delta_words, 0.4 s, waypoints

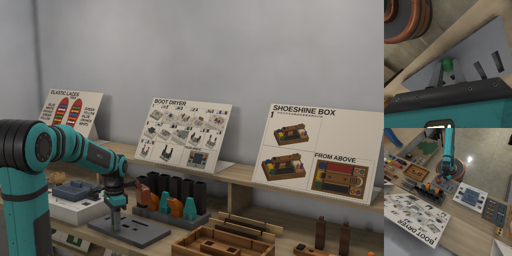R -278 646 1449, 0 100 0, -50 0 87, 24. Camera 1461, 0 19 98, 100 0 0

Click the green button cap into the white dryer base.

R up 15 tipaway 0 close 24
